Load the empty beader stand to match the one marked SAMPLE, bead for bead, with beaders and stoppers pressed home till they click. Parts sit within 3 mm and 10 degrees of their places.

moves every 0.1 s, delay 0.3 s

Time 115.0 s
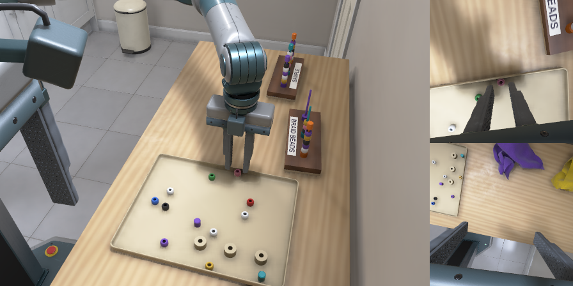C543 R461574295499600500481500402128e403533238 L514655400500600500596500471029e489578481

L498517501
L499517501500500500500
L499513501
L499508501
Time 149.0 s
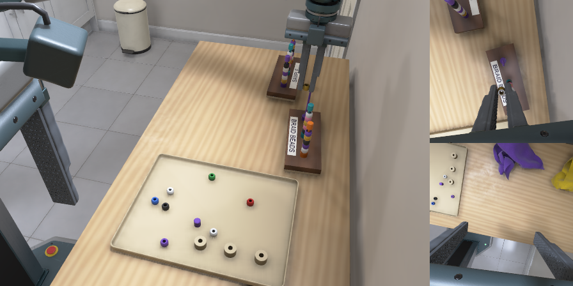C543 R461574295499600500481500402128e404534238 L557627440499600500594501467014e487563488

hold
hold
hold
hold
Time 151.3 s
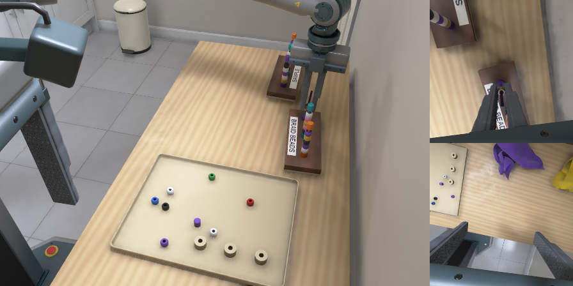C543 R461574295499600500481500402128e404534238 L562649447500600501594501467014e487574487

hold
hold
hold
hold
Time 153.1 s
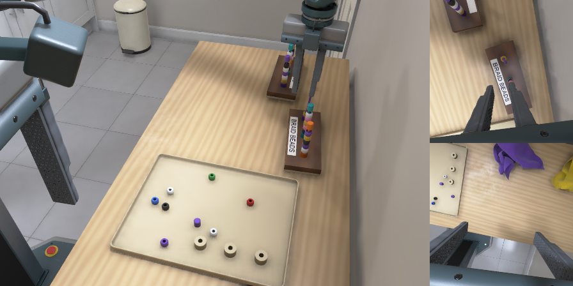C543 R461574295499600500481500402128e404533238 L552628434501600501593500462028e487563489

L462521445500506500500
L461519445500506500500
L461518445499506500500
L461519446499506501500
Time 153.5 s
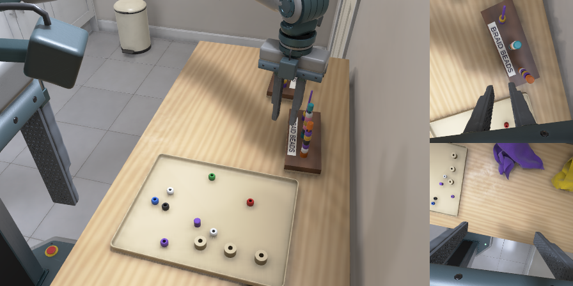C543 R461574295499600500481500402128e404533238 L539634414500600501589500455028e489567483

L461520447499506501500
L461521446500506500500e507512459
L460522446500507500500e506511457
L461522447499507500500
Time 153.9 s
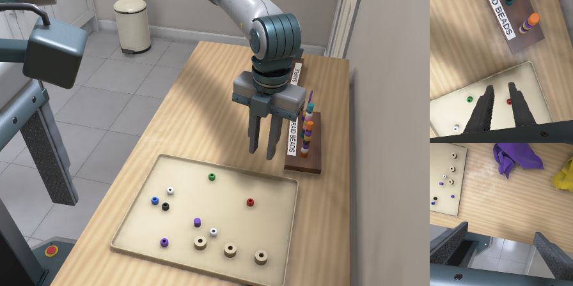C543 R461574295499600500481500402128e404533238 L525641395500600501586500448028e492571473

L462521447499507500500
L465519450499506500500
L473513463
L484506479
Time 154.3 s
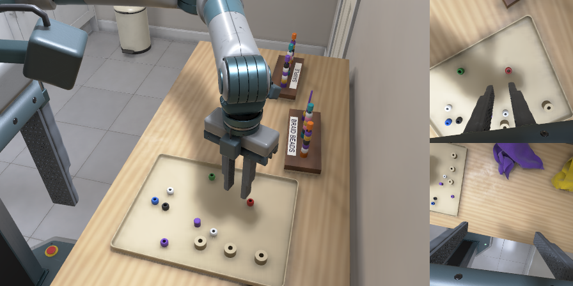C543 R461574295499600500481500402128e404534238 L511649375500600501581500442028e494575458

L493501492499501500500
hold
hold
hold
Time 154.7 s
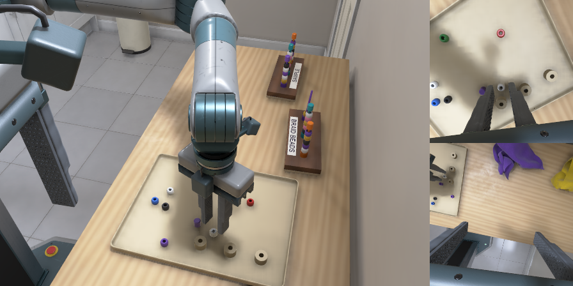C543 R461574294499600500481500402128e404534238 L501655361500600501578500438028e493579445

L499499501500500500500
hold
hold
L500499502
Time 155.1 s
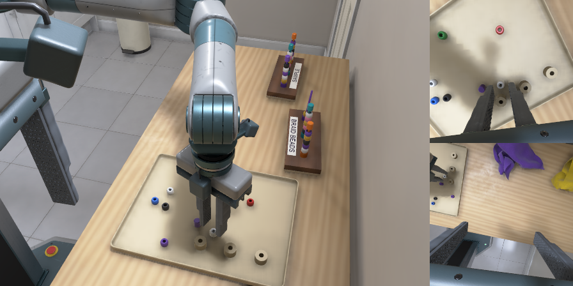C543 R461574295499600500481500402128e404534238 L500655361500600500578500437028e493579445

hold
L500499502
hold
hold
L499505502
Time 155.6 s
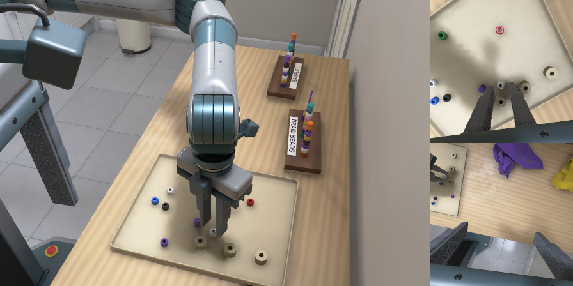C543 R461574295499600500481500402128e404534238 L501655361500600500578500437028e493579445

L499511503
L499516503
L499516502
L499513501
L499508501
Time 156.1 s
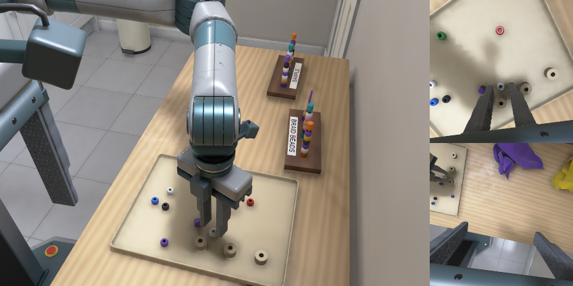C543 R461574295499600500481500402128e404534238 L501657361500600500578500437028e493580445

hold
L499501501
hold
L499499501500500500471
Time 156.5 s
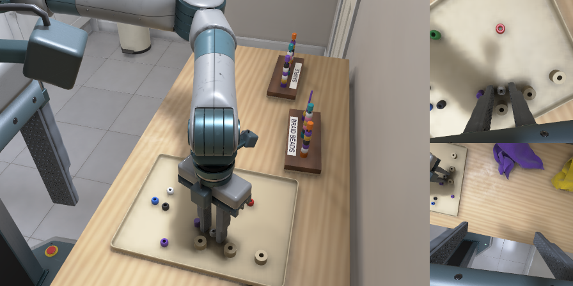C543 R461574295499600500481500402128e404534238 L501662361500600500578500437028e493583445

L499499501
hold
hold
hold
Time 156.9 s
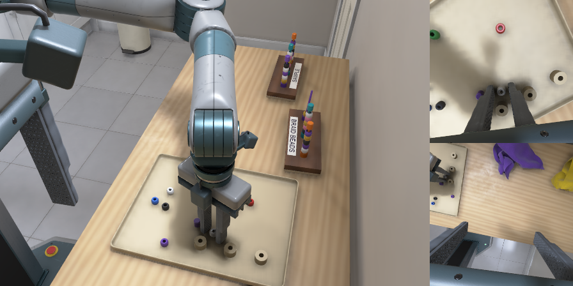C543 R461574295499600500481500402128e404534238 L501662361500600500578500437015e493583445

hold
L500489501
L501478503
L507469513500499500500
L514467525500498500500
L523471539500497500500
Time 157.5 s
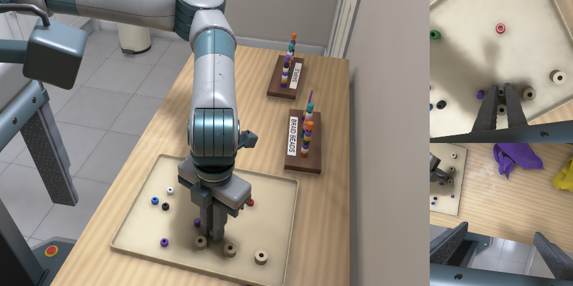C543 R461574295499600500481500402128e404534238 L501661361500600500578500437015e493583445

L531474547500496500500
L533478552500496500500
L533479552500495500500
L532480551500495500500
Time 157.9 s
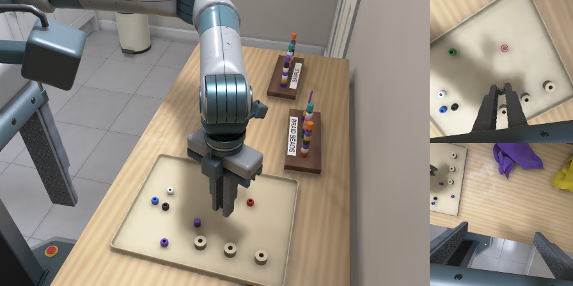C543 R461574295499600500481500402128e404534238 L507650370500600500579500439015e494577452

L532480550500495500500
L532480549501496500500
L532480550501496500500
L532480550501496500500
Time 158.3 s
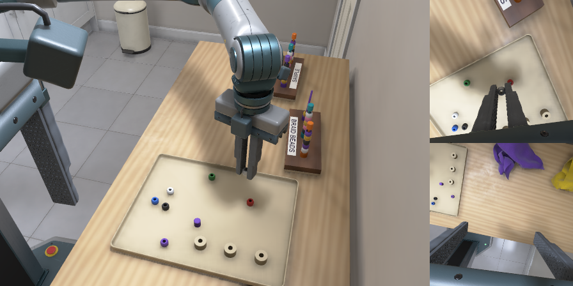C543 R461574295499600500481500402128e404534238 L519643388500600500583500444015e493572467

L533480551500495500500
L534479551500495499500
L534479551500496499500
L535482551500496499500
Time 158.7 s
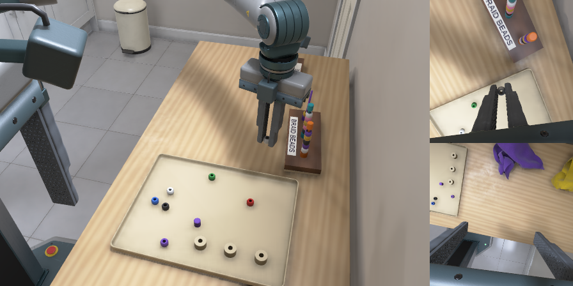C543 R461574295499600500481500402128e404534238 L531636405499600500585501448015e490568478

L536486552501496500500
L536489553501495500500e497493506
L535492553501495499500e498493504
L534494554500495499500
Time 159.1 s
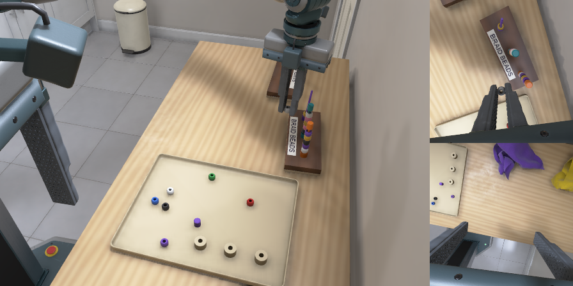C543 R461574295499600500481500402128e404534238 L544629423499600500588500452015e488565486

L532496551500496499500
L524496537501497499500
L514498521501498499500
hold
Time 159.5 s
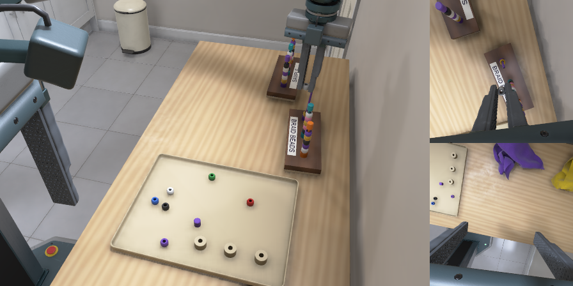C543 R461574295499600500481500402128e404534238 L557627441499600500591501458015e487563488

L500499502
hold
hold
hold
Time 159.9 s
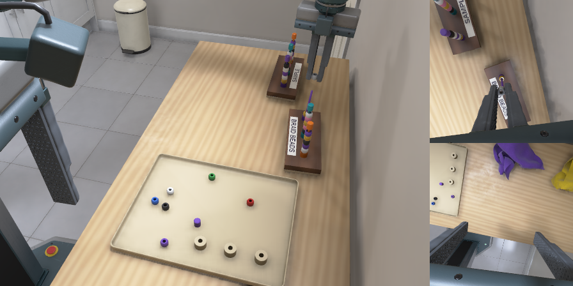C543 R461574295499600500481500402128e404534238 L563627449500600500592500460015e487563488

L499499500
hold
L499500499
L498503499
L498508497
L498513495
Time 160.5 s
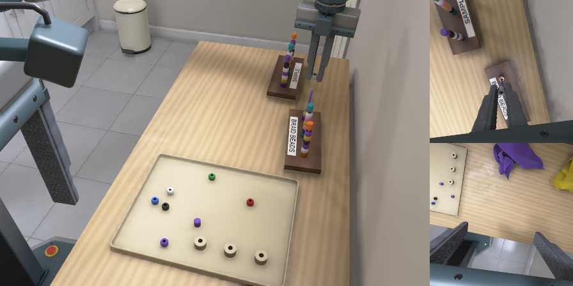C543 R461574295499600500481500402128e404534238 L563627449500600500592500460015e487563488

L499517494
L499518496
L499522500
L497530504
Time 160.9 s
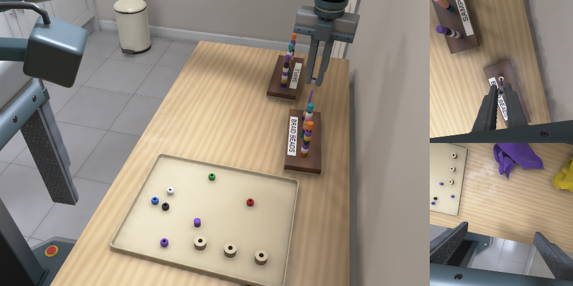C543 R461574295499600500481500402128e404534238 L562630447500600500592500460015e487564487

L496538505
L497541504
L499534501
L499522500
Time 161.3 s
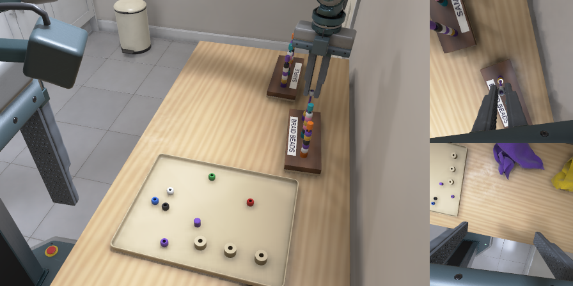C543 R461574295499600500481500402128e404534238 L562639447499600500592501460015e488568487

L498509499500500499514
L498502500
hold
hold
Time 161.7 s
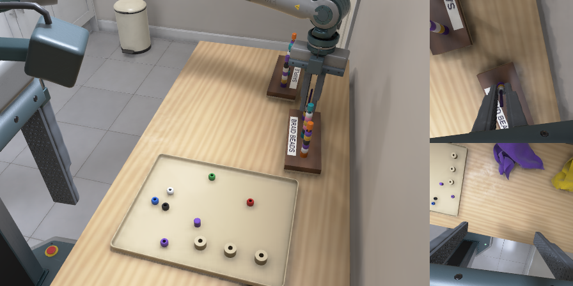C543 R461574295499600500481500402128e404534238 L562650447499600500592501460015e487574487

hold
hold
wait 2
L498499500
hold
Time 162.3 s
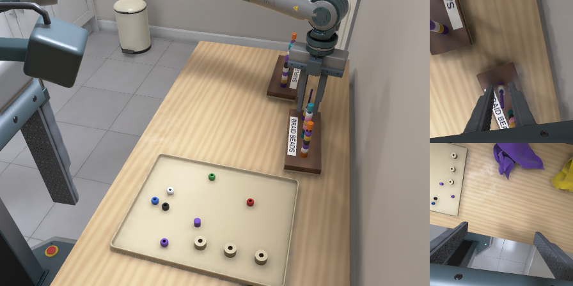C543 R461574295499600500481500402128e404534238 L562651447500600500592500460029e487575487

hold
L499499500
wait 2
L498495500
L499489500
L499479500
L499469500
L499458499
L497452497
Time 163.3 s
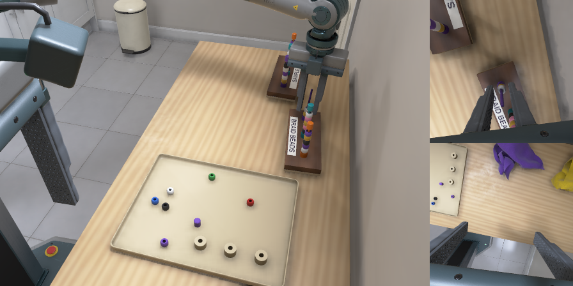C543 R461574295499600500481500402128e404534238 L562650447500600500592500460029e487574488

L487457487500501501500
L475468475500502501500
L464484463500503500500
L458496456500503500500
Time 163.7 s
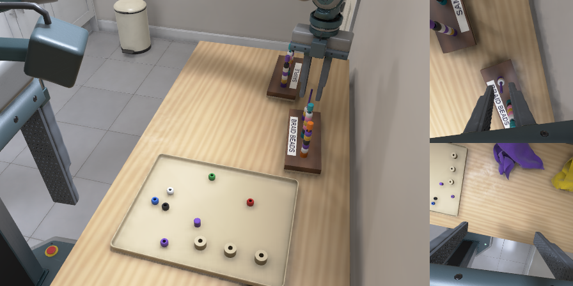C543 R461574295499600500481500402128e404534238 L562637447500600500592500460029e487568488

L455505453500504500500
L454510452500504501500
L454513451500505501500e504506490
L454515451499504501500e507506486
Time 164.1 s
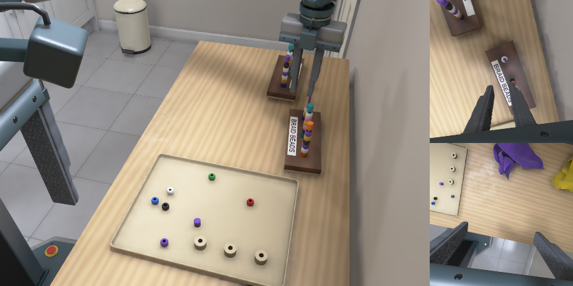C543 R461574295499600500481500402128e404534238 L551629436501600500590500457029e486564491

L454515451499504501500
L454514451499504501500
L455514452500504501500
L456515453500504501500
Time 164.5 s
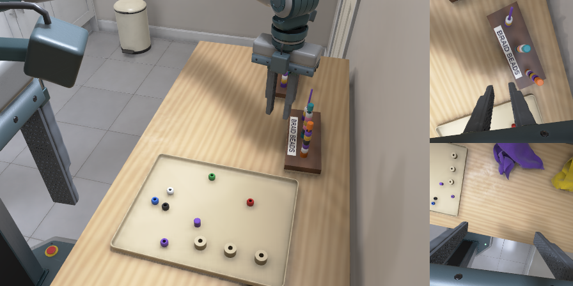C543 R461573295499600500481500402128e404533238 L535633419501600501588500453029e487566489

L456515454499504501500
L456515454499504500500
L456515455499504500500
L456515455500504500500
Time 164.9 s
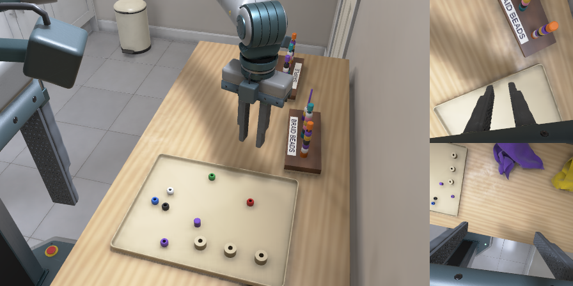C543 R461574295499600500481500402128e404534238 L520639402500600501586500448029e490569481

L456514454500504501500
L456513453500504501500e506510457
L456513452499504500500e504510453
L456514452499504500500e503509452
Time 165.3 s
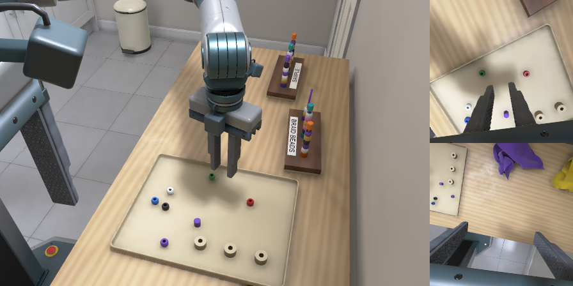C543 R461574295499600500481500402128e404533238 L504644386500600501583500444029e492573469

L455515452499505500500e500513448
L458514455e498514449
L468509467499503500500
L481506481
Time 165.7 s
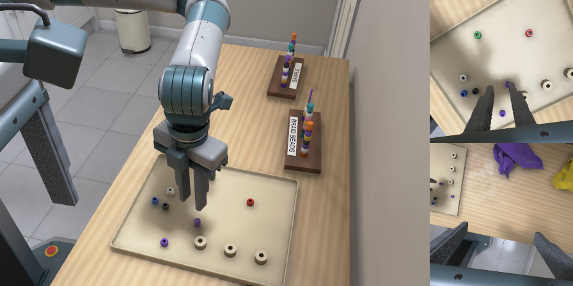C543 R461574295499600500481500402128e404533238 L488649369500600501580500440029e494576453

L492502493
L497500499
hold
hold
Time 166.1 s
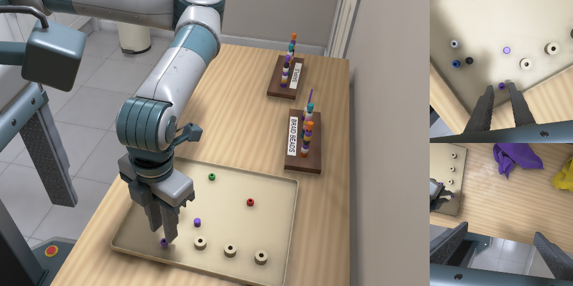C543 R461574294499600500481500402128e404533238 L476654356500600501578500437029e493580439

hold
L499506501
L500512501
L500517502
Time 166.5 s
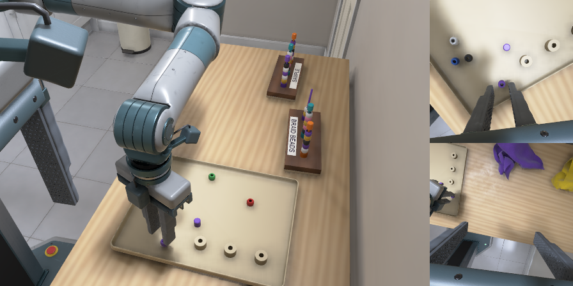C543 R461574295499600500481500402128e404533238 L476654355500600500578500437029e493580438

L500517502
L500514502
L500510502500500500500
hold
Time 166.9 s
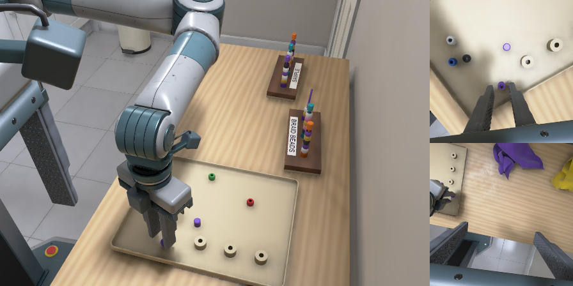C543 R461574295499600500481500402128e404533238 L476658355500600500578500437029e492582438

hold
hold
L499499501500500500471
hold
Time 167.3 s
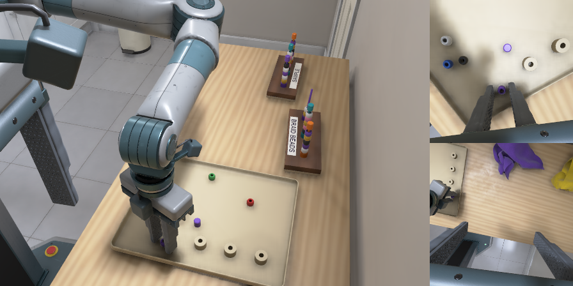C543 R461574295499600500481500402128e404533238 L476662356500600500578500437029e492585438

hold
hold
hold
hold
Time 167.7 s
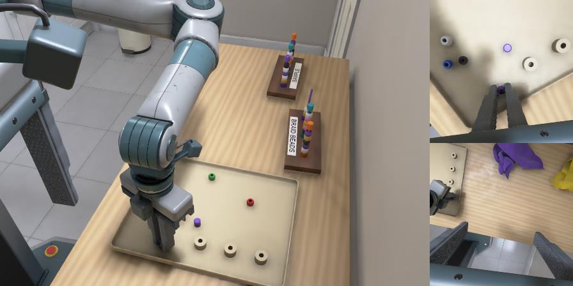C543 R461574295499600500481500402128e404533238 L476662356500600500578500437015e492585438

hold
hold
L500499502
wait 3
L499489501
L501478503
L510469513500499500500
L520468526500498500500
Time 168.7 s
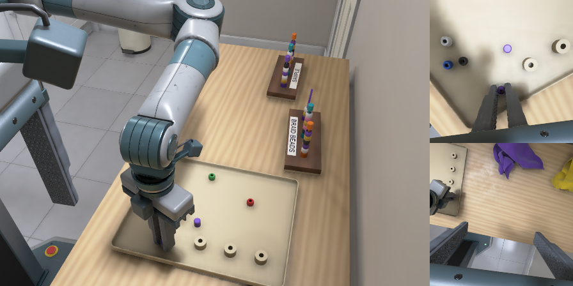C543 R461574295499600500481500402128e404533238 L476662356500600500578501437015e492585439

L531472538500497500500
L537478546500497500500
L540482548500496500500
L542483548500496500500
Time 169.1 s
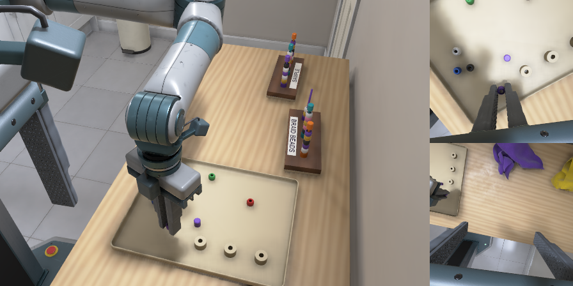C543 R461574295499600501481500402128e404533238 L481652361500600500579500438015e493579443

L542484548501496500500
L543483549501496500500
L543483550500496500500
L543482550500496500500
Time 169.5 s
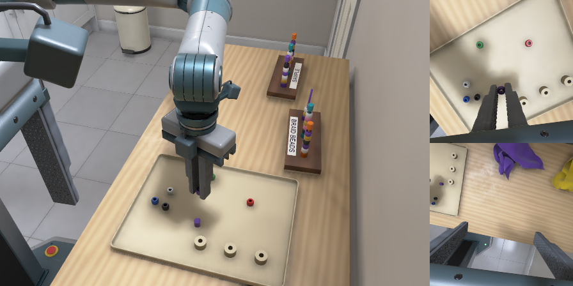C543 R461574295499600500481500402128e404533238 L496646377499600500581500442015e493574460

L543483551500496499500
L543483551501496499500
L543483551501496499500
L543483550500496499500e493489522
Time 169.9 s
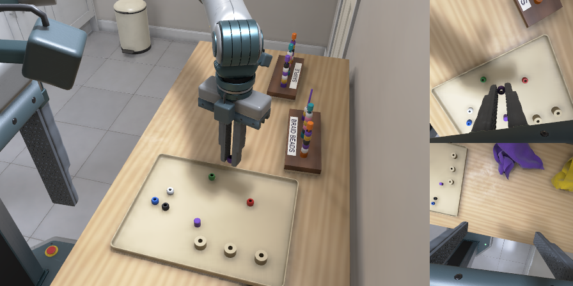C543 R461574295499600500481500402128e404533238 L512640394499600500584501446015e491571475

L543483548500496499500
L543484547500496499500
L542485548500496500500
L542486549501495500500
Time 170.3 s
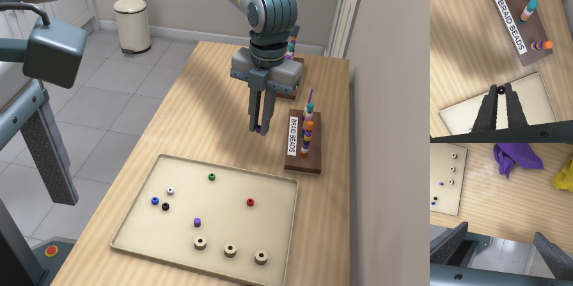C543 R461574295499600500481500402128e404533238 L528634411499600500587501450015e488567485

L543489551501495499500
L544492552501496499500
L544495551500496499500
L542495548500496499500
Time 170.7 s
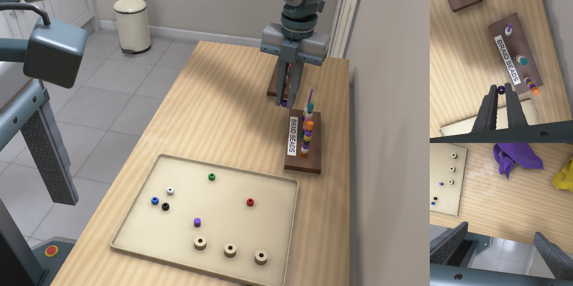C543 R461574295499600500481500402128e404533238 L543629428499600500589501455015e486564490

L531497535
L517497521
L506498508
L501498502501500499500
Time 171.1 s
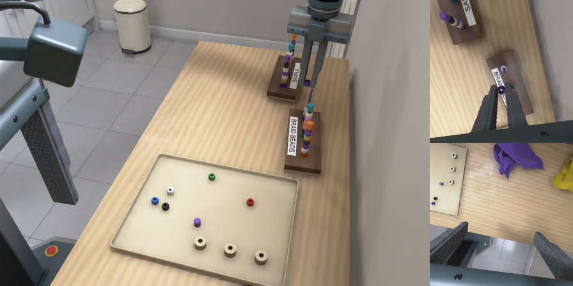C543 R461574295499600500481500402128e404533238 L559627445498600499591501459015e487563489

hold
hold
hold
hold
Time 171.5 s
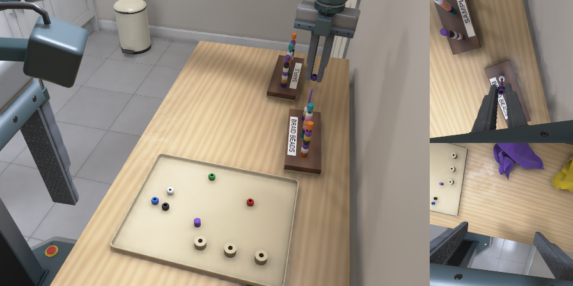C543 R461574295499600500481500402128e403533238 L562627449500600500592500460015e487563488

hold
L498499500
hold
L498499500
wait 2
L498508499
L498517499
L499522499
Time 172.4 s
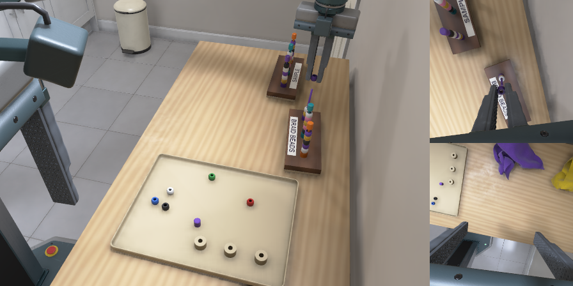C543 R461574295499600500481500402128e404533238 L562627448500600500592500460015e487563488

L500521499
L498525499
L496529497
L496532498
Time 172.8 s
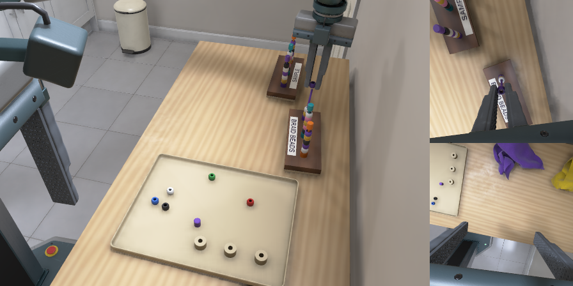C543 R461574295499600500481500402128e404533238 L562633448499600500592501460015e487565488

L497530499
L498521500
L499512500500500500514
hold
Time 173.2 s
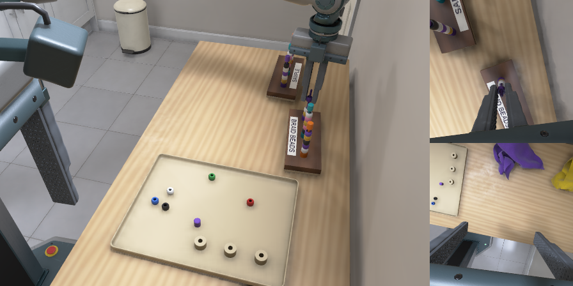C543 R461574295499600500481500402128e404533238 L562643447500600500592501460015e487571488

hold
hold
hold
hold
